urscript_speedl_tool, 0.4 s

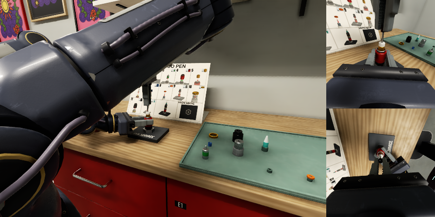R -64 152 605, -1 100 0, -24 0 -97, 11. L -63 228 605, 92 9 39, 39 0 -92, 29. Base. Camera 288, -1 29 96, 100 3 0

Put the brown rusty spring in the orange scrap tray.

speedl(in_tool([0.001, 0.000, -0.021, 0.00, 0.00, 0.00]), a=5) # right
rq_move(234) # right
speedl(in_tool([0.000, 0.000, 0.000, 0.00, 0.00, 0.00]), a=5) # left
rq_move(255) # left
set_base([0.000, 0.000, 0.000])
